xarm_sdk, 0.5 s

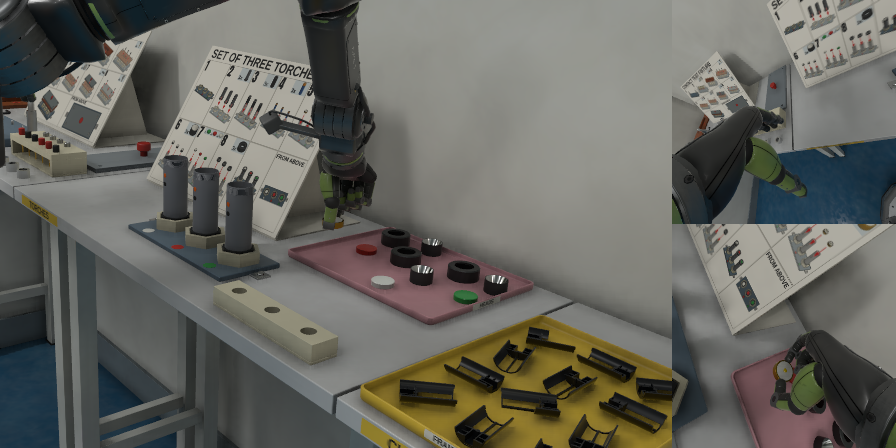R 505 -371 49, 0 0 -100, 96 28 0, 17, tips 17 24 107, 17 68 108, 6 44 66, -10 41 58, -21 40 53. L 391 216 181, 0 -1 -100, -100 0 0, 96, tips 15 12 123, 21 -106 124, 4 -106 125, -13 -107 122, -28 -104 102. Base. Camera -523 -881 422, 85 42 -31, 46 -88 7
right.set_servo_cartesian([505.0, -370.9, 49.2, 180.0, -0.3, 106.3])
right.set_gripper_position(146)
right.move_thumb(17.2, 24.4, 106.7)
right.move_index(17.0, 67.9, 108.2)
right.move_middle(6.3, 43.9, 65.8)
right.move_ring(-9.7, 40.9, 58.0)
right.move_little(-21.2, 40.0, 53.0)
left.set_servo_cartesian([390.6, 215.7, 181.1, -179.9, -0.4, -90.0])
left.set_gripper_position(850)
left.move_thumb(15.0, 12.0, 123.1)
left.move_index(21.1, -105.7, 124.2)
left.move_middle(4.0, -106.2, 125.3)
left.move_ring(-12.6, -106.9, 121.5)
left.move_little(-28.1, -104.4, 102.2)
base.move(0.0, 0.0, 0.0)

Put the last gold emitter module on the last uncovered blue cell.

right.set_servo_cartesian([498.6, -340.0, 149.9, 179.8, -0.1, 115.5])
right.set_gripper_position(17)
right.move_thumb(17.1, 27.5, 105.4)
right.move_index(18.4, 62.3, 106.7)
right.move_middle(6.3, 44.9, 62.8)
right.move_ring(-9.7, 41.3, 56.5)
right.move_little(-21.2, 41.1, 51.4)
left.set_servo_cartesian([390.5, 215.6, 181.3, -179.9, -0.3, -90.0])
